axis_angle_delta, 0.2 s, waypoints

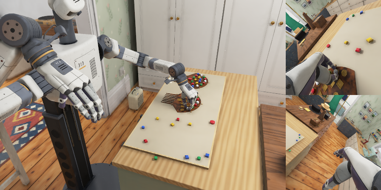R 400 -400 442, 0 0 -100, 100 0 0, 96, tips 15 -12 123, 21 106 124, 4 106 125, -13 107 122, -28 104 102. L 553 291 33, 0 0 -100, -91 42 0, 6, tips 15 -33 125, 15 -61 126, 7 -45 62, -10 -42 56, -22 -41 50. Base. Camera 738 -768 759, -34 78 -52, 92 38 -4

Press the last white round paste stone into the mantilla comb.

right position: 0.0 0.0 0.0
left position: -0.6 -0.7 1.9; rotation: 0.00 0.00 -1.00 1.5; gripper: 1.0; thumb: 0.0 0.3 0.0; index: 0.0 -0.3 0.0; middle: 0.0 0.0 0.0; ring: 0.0 0.0 0.0; little: 0.0 0.0 0.0
base: 0.0 0.0 0.0
